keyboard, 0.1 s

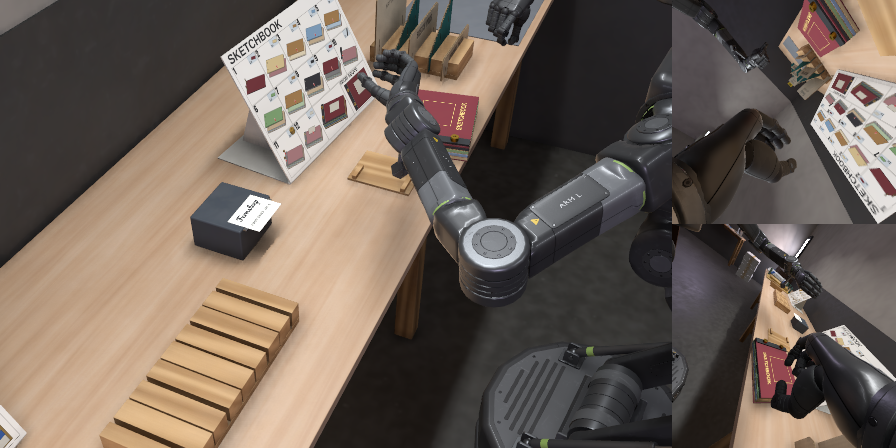R 383 849 1577, -21 94 -27, -58 -34 -74, 13, tips 17 27 107, 17 67 108, 6 43 74, -9 40 66, -21 39 59. L 65 736 1261, -68 -2 73, -73 -9 -68, 23, tips 15 -28 125, 21 -66 126, 4 -66 125, -12 -66 122, -27 -68 109. Base. Camera 1016, 0 66 75, 100 0 0

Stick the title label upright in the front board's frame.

R> x1 L> a14 f16 s13 k6 j6 x1
